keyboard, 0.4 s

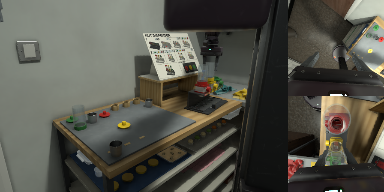R 379 183 1119, 0 100 0, -82 0 57, 54. L -365 -47 437, 0 100 0, 34 0 94, 110. Base. Camera 411, 0 30 96, 100 1 0

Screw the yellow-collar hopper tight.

R> f1 s1 e45 x4
